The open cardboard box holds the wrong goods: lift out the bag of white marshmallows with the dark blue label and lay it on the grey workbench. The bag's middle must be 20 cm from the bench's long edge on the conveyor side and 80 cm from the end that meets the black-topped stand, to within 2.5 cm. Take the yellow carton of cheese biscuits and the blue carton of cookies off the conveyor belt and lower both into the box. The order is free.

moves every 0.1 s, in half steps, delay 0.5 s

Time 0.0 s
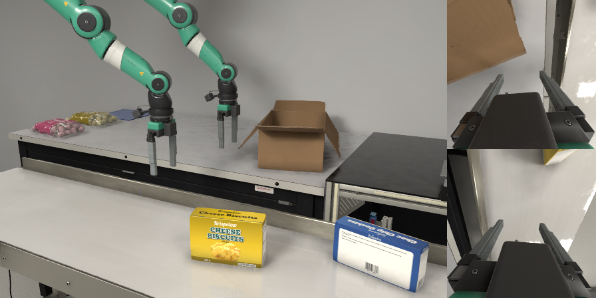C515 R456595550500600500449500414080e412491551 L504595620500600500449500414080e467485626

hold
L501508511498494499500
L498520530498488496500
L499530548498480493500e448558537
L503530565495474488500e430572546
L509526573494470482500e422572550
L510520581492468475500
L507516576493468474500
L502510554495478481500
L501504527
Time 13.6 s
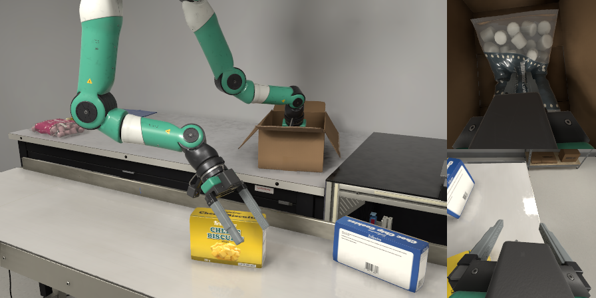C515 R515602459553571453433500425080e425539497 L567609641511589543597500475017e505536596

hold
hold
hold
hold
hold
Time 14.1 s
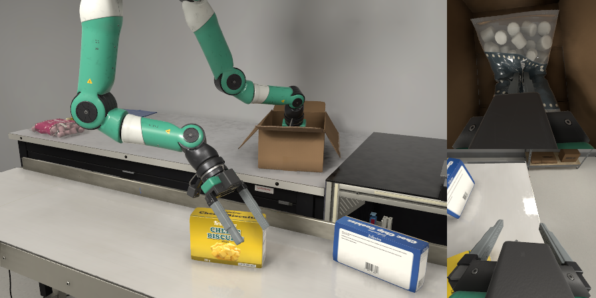C515 R515602459553571453433500425080e425539497 L567609641512589543597499475008e505536596

hold
hold
hold
hold
L491510495
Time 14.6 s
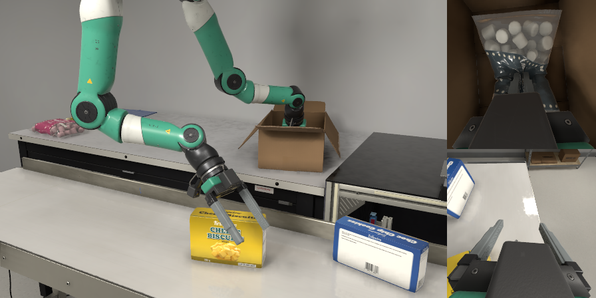C515 R515602459553571453433500425080e425539497 L567609641512590543597499475007e505536596

hold
hold
hold
hold
hold
hold
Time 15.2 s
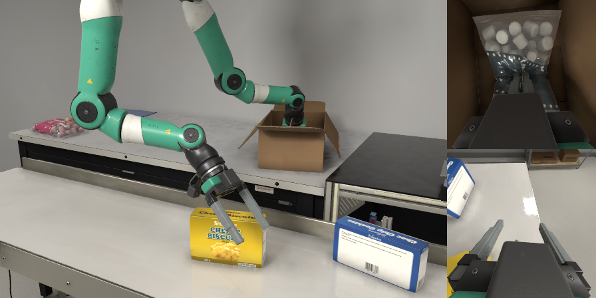C515 R515602460553571453433500425080e425539497 L567609641512589543597499475007e505536596

hold
hold
hold
hold
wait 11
R494500498 L488510493
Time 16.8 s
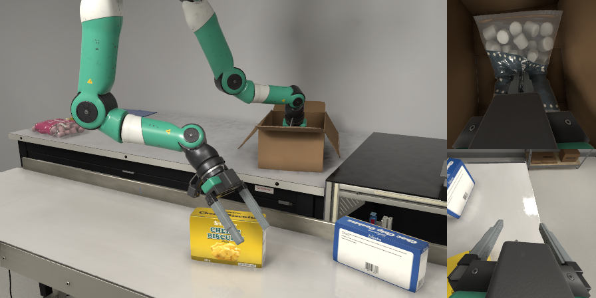C515 R515602460553571453433500425080e425539497 L568609642512589543597499475007e505536596

R480500499 L488500495500500503500
R462498502500502500500 L490488497
R449498505 L490474499503502503500
R449498505500504500500 L495460503504502501500
R468500504 L499448507506500499500
R483500502 L504440508507500498500
L505430509508500499500
L505422509510500498500
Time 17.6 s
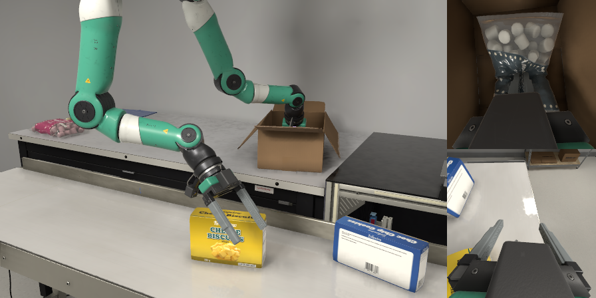C515 R511602460552571453433500426080e420538497 L567608641512589544597499475007e504536596

L504416511511500499500
L503410513513500497500
L504404511513500497500
L502398510513500497500
L504390511515500497500
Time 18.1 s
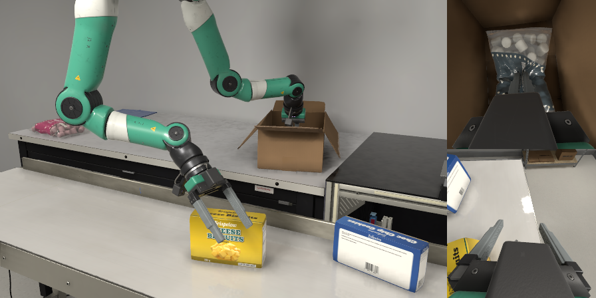C515 R505602460552571452432500427080e417537497 L567595643513587548597500475007e502537595

L507384514518500497500
L509380523521502494500
L511380530521502494500
L510394532519502495500
L508414528515500497500
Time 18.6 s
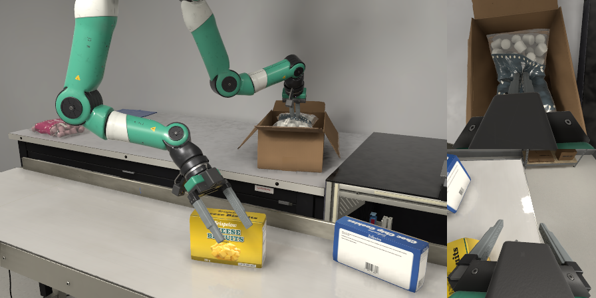C515 R505602460552571452432500427080e417537497 L567572645515582556597500474007e502537594

L506450518511500499500
L502476510
L500494503
hold
hold
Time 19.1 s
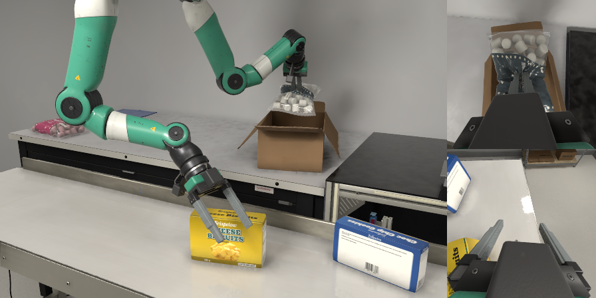C515 R505602460552571452432500427080e417537497 L569550650519573565596500473007e509534596

hold
hold
hold
hold
hold
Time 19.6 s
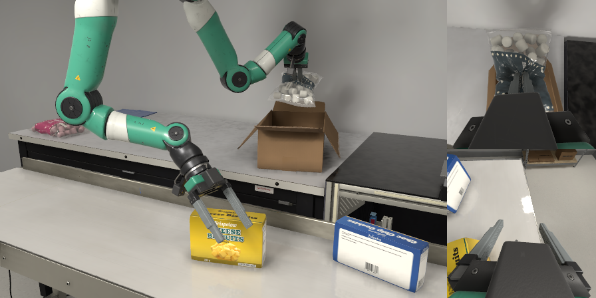C515 R505602460552571452432500427080e417537497 L569545652519571568596500473007e510534596

hold
hold
hold
hold
B498502503
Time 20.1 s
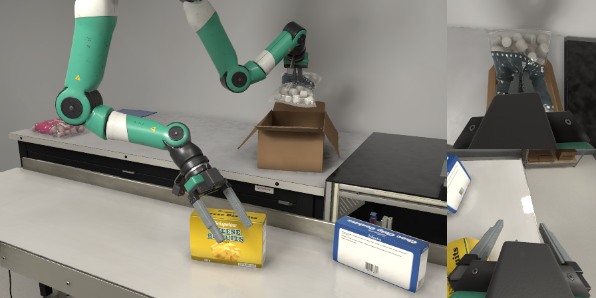C515 R505602460552571452432500427080e417537497 L569545652519571568596500473007e510534596

B494506512
B489512525
B483517539
B477522551
B472527560
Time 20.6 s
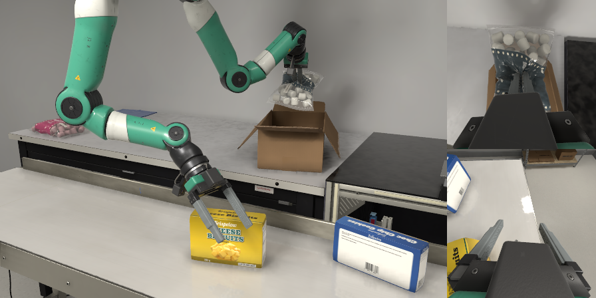C515 R506602461552571452432500427080e417537497 L569546652519571568596500473006e509534596

B469531568
B466533575
B464534579
B462535581
B463535580
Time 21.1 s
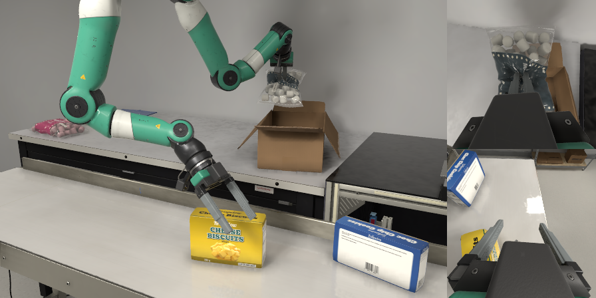C515 R510602477557571459442500419080e418537503 L550546674511571570599500485006e495534615

B464534578
B466532573
B470529566
B474525557
B479521547
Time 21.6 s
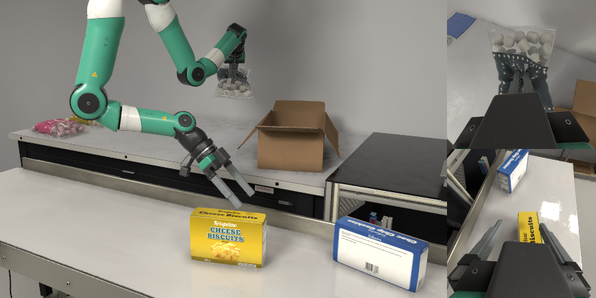C515 R514602515566571476466500406080e417537516 L498545716491571570599500512006e461534644

B484516536
B490510523
hold
hold
hold
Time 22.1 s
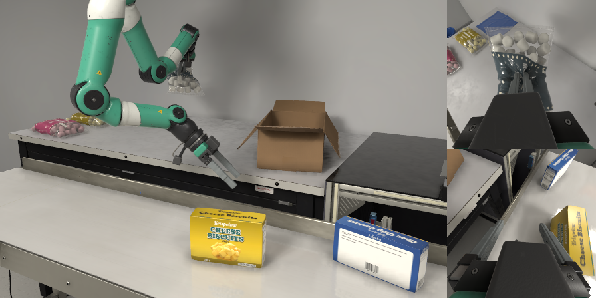C515 R508602548570571492489500401080e414537525 L445545739475571566593500535006e428534660

hold
hold
hold
hold
hold
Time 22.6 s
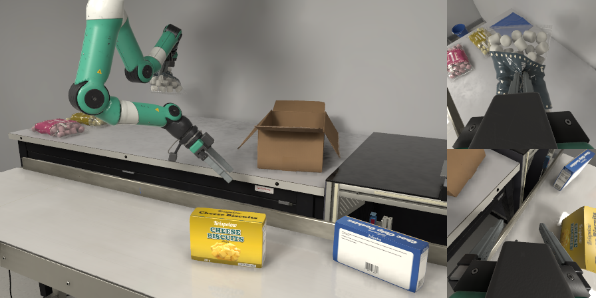C515 R505602555570571496495500400080e414537526 L432546743471571564591500541006e422534662

L498514480500504500500
L496530458498506499500
L492552431497512497500
L490562416497514497500
L489572407496516499500
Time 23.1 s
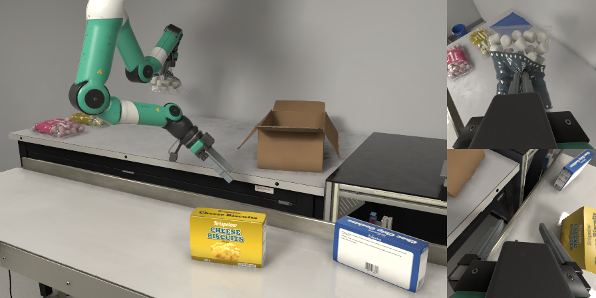C515 R505602555570571496495500400080e414537526 L432545743471571565591500541006e422534662

L487576403496518499500
L488580404496518499500
L487582409496518499500
L488588414496516499500
L489594426496516499500
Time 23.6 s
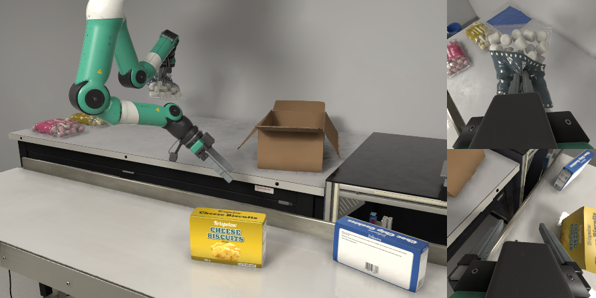C515 R505602555570571496494500400080e414537526 L431555731477572565594500534006e412540647

L492604441494512498500
L495608459491508498500
L498604480491504498500
L499596492491502498500
L500582497493502499500
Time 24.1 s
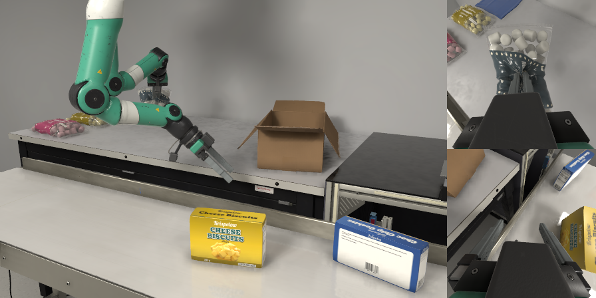C515 R505602555570571496495500400080e414537526 L428573711485574566598500522006e394541627

L501568498494500498500
L501550498496500499500
L501536498496500499500
L501520498
hold
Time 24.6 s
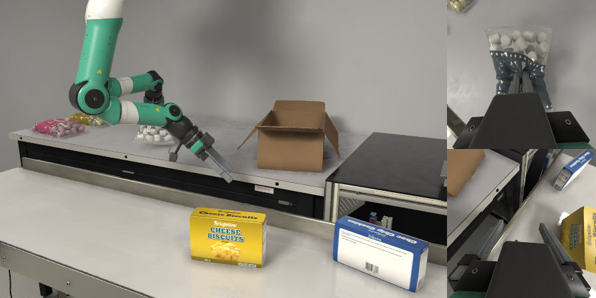C515 R505602555570571496495500400080e414537526 L427596704489578562599500517006e391540624

hold
hold
hold
hold
L500500500500500500530
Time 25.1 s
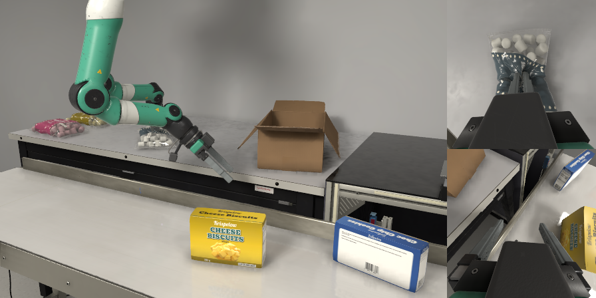C515 R505602555570571496495500400080e414537526 L427606704490580559599500517006e393540625

L500498500
hold
L500494500500500500540
L498480499501500498540
L500460500503500500530
L500436503504500501500
L502420504504500501500
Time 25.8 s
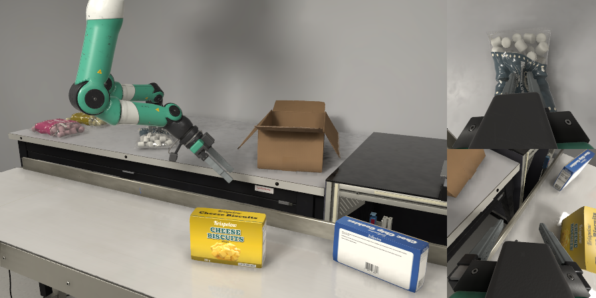C515 R505602555570571496495500400080e414537526 L427606704490580559599500517036e393540625

L499420502504500501500
L500434500
L500460500503500500500
L500482500
hold
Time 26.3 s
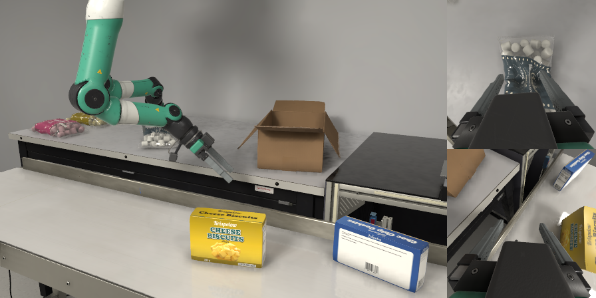C515 R505602555570571496495500400080e414537526 L427594704490579561599500516080e391540624

hold
hold
R498504483499500492500
R494506466498500483500
R488510446498502475500
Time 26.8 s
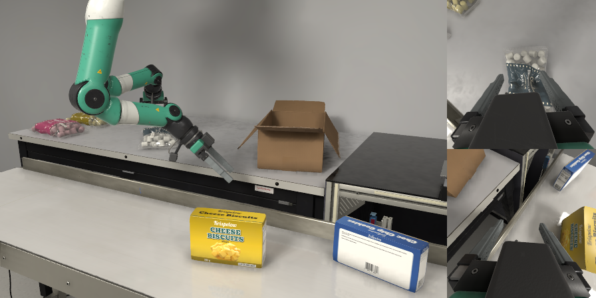C515 R505602555570571496495500400080e414537526 L427587704490578562599499516080e390540623

R486508436499502470500
R485508433497502472500
R483506433497502479500
R483504439499504486500
R486502444502506491500
R487500450504508493500
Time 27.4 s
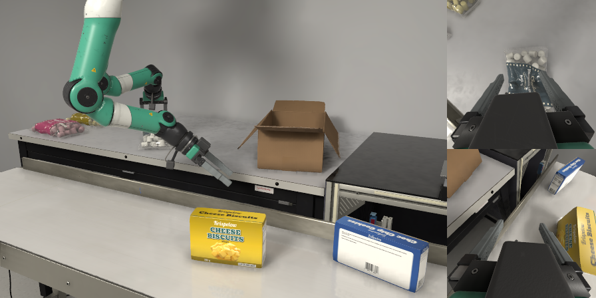C515 R504603547579561495494499400080e408535526 L427587704490578562599500517080e390540623

R490494450502510491500
R494488445499512492500
R495486441498512493500
R496486436499512502500
R492488431499510510500
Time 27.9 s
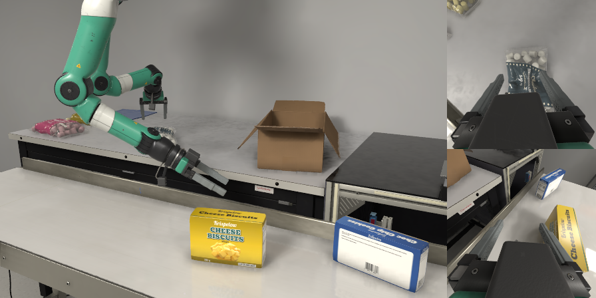C515 R500604534585552492490500400080e401533544 L427587704490578562599500516080e390540623

R492486423502510517500
R491486414503510521500
R491484414505512522500
R492484423505510519500
R494488448503506513500
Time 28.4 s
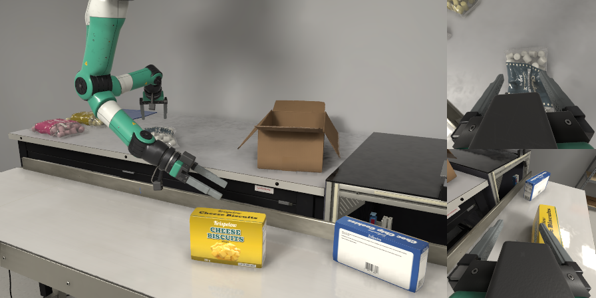C515 R499601522585550485482500402080e410534563 L427587704490578562599499516080e390540623

hold
R499500494500502503500
hold
R500500500
hold
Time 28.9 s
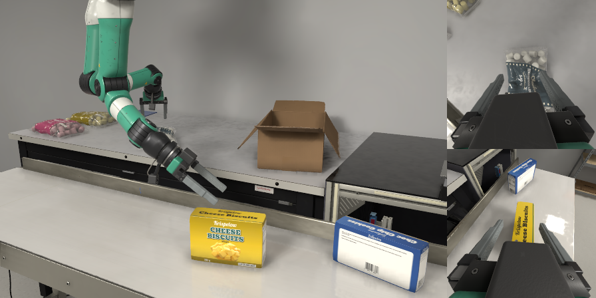C515 R497598505576562481476500403080e421536564 L427587704490578562599499516080e390540623

R503502500500500500497
R518514497
R534534494498500499500
R539562494
R531584494
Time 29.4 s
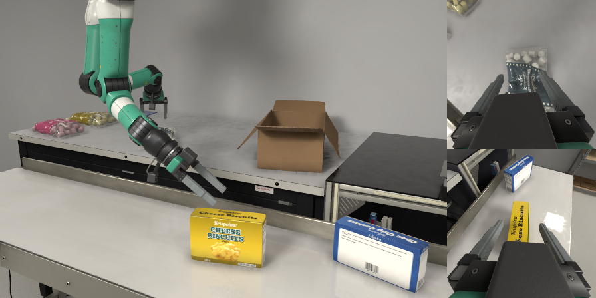C515 R497598504575563481475500403080e421536564 L427587704490578562599500516080e390540623

R517588498
R506576499
R499556502500502503503
R497540500
R497524500
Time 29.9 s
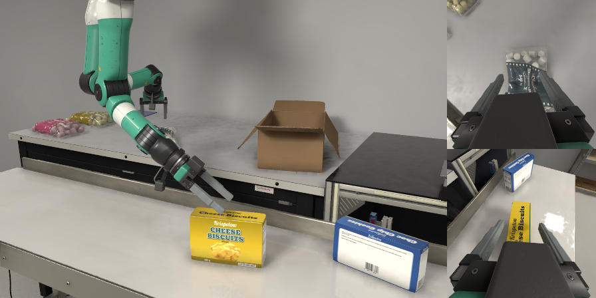C515 R503607503576562480475500403077e422539556 L427587704490578562599500516080e390540623

R498512499500500500497
hold
R500500500500500500497
hold
R500500500500500500497
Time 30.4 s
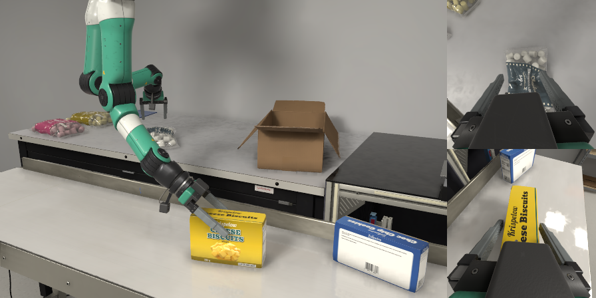C515 R504619503575563480474500403080e427540550 L427587704490578562599500516080e390540623

hold
R500500500500500500497
hold
R500500500500500500497
hold
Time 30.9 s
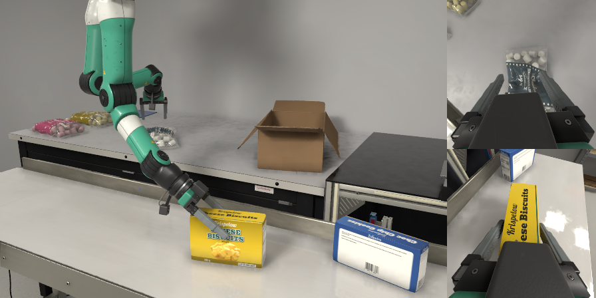C515 R503620503575563480474500403071e427540549 L427587704490578562599500516080e390540623

R500498500500500500497
hold
R500500500500500500497
hold
R500498500
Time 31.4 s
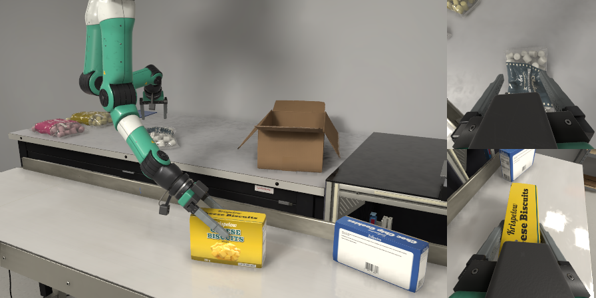C515 R503620503575563480474500403065e427540549 L427587704490578562599500516080e390540623

R502488501
R503474500
R501452498
R498432499
R503406497500498500500
R511388493500496500500
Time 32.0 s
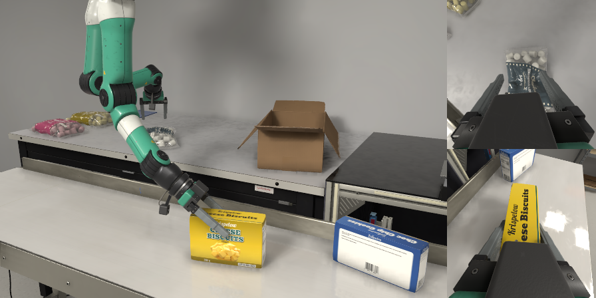C515 R503620503575563480474500403061e426540550 L427587704490578562599500516080e390540623

R524380486500494500500
R536380478498490499500
R547384472500488497500
R553388468500486497500
R547404472500486497500
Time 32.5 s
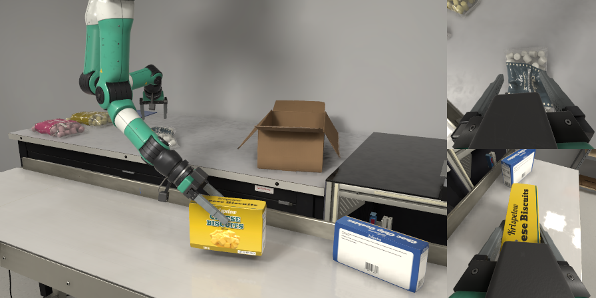C515 R504606503575563480475500403061e421539556 L427587704490578562599500517080e390540623

R540424476498488499500
R524454486
R514478493
hold
hold
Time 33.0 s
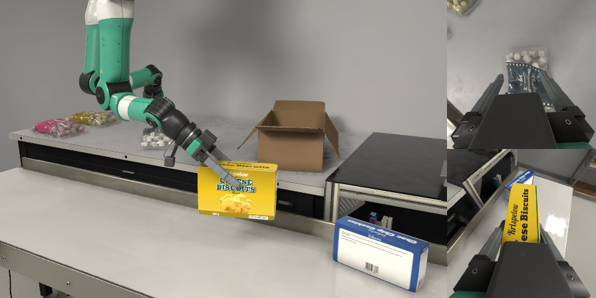C515 R512581497576563486482500402061e426540550 L427587704490578562599500516080e390540623

hold
hold
hold
B501497505
B501493514
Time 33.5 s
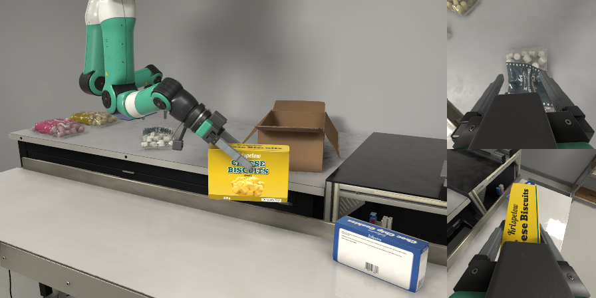C515 R516573495577563489487499401061e429541547 L427587704490578562599500516080e390540623

B502487526
B502483537
B503478547
B504474556
B506470564
B507467571
B507464576
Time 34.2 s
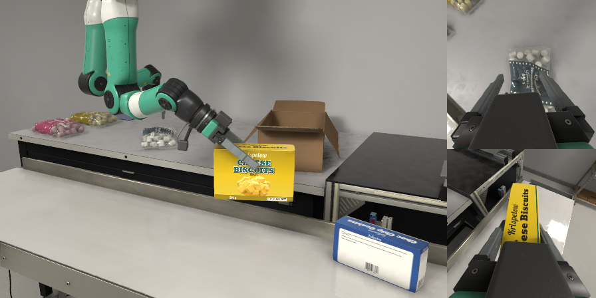C515 R522573497577563493491499400061e434541543 L422587701487578561598500521080e390540617

B507462580
B507461583
B508461584
B508461584
B507462582
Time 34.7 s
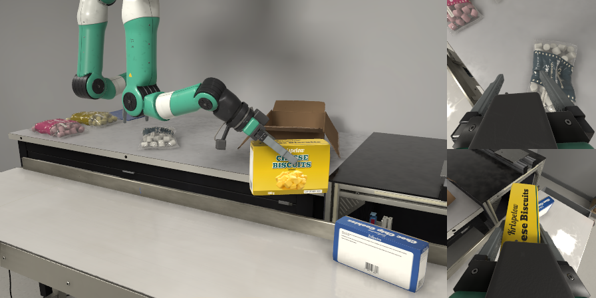C515 R551573511577563512516499401061e452541535 L404587684472578556589499545080e393540596

B507464578
B506466573
B506469567
B505472559
B504476550
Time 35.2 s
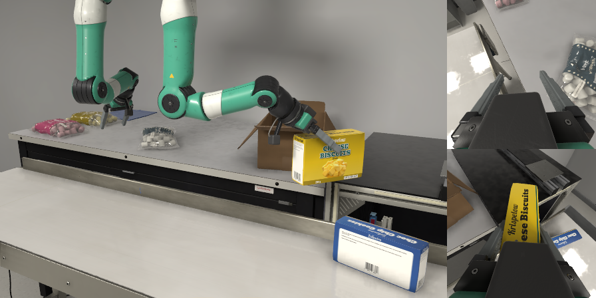C515 R576573534571563532542499409061e478541530 L388587661458578547574499567080e403539571

B503481541
B502486531
B501491520
B500495509
hold
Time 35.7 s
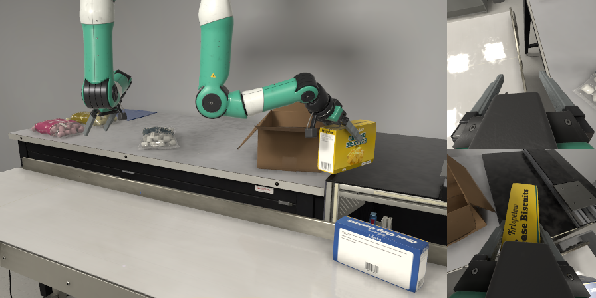C515 R594573559561563548563499422061e498541532 L381587638448578536556499583080e415539555

hold
hold
hold
hold
R507478516500490500500
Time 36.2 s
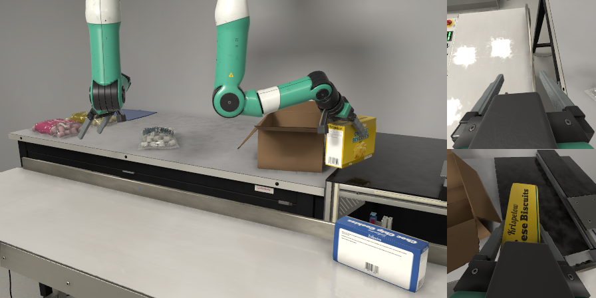C515 R598573569557563553569499428061e503541533 L379587629445578531549499587080e419540550

R512456536499480502500
R521428559499470502500
R523414576497464503500
R518408588499460502500
R510408597499460502500
R494420604500464500500
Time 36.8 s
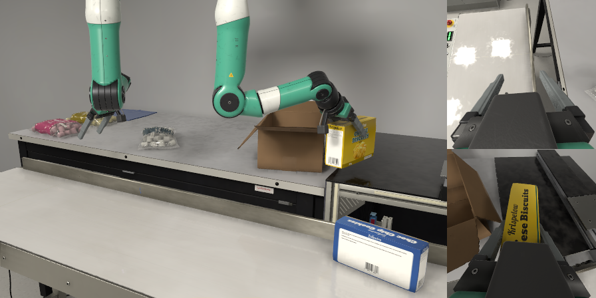C515 R599570571554563556572499431061e506541533 L379587629445578531549500587080e419540551

R480430611500470500500
R465448617503476500500
R455462619503482500500
R445482619504484498500
R440494619504486498500
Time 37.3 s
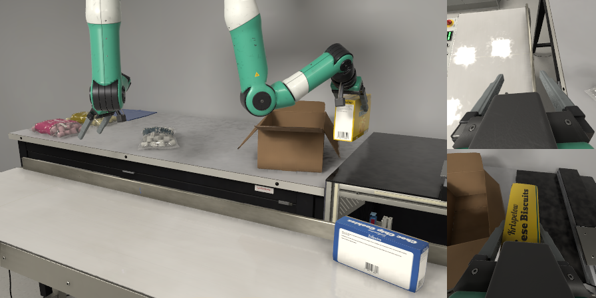C515 R602553588537565566587500452061e529539537 L379587629445578531549499587080e419540551

R438508618504488498500
R440520616503490500500
R443536612503490500500
R450554607503492500500
R463576594503494500500
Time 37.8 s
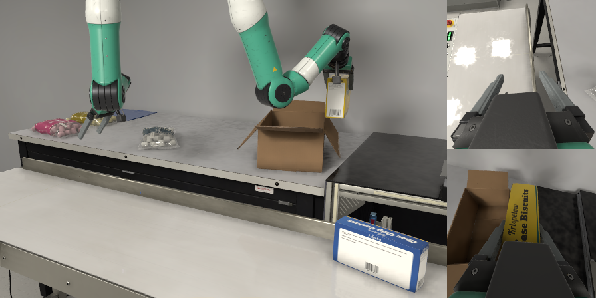C515 R594544613526565572594500467061e534537546 L379587629445578531549500587080e419540550

R476594579
R488610552500498500500
R497620529
R501618508
R501610498
